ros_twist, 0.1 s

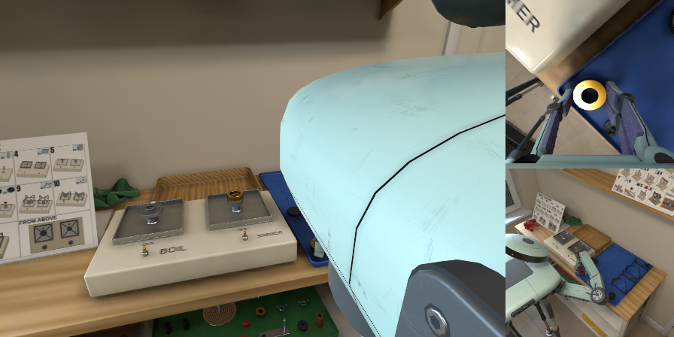R 497 8 35, 0 0 -100, 81 -58 0, 53. Base. Camera 6 233 443, 91 -13 -39, -15 -99 -4

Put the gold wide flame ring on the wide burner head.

twist: {linear: {x: -0.002, y: 0.004, z: 0.168}, angular: {x: 0.00, y: 0.00, z: 0.00}}
gripper: {position: 0.048}
cmd_vel: {linear: {x: 0.000, y: 0.000}, angular: {z: 0.00}}
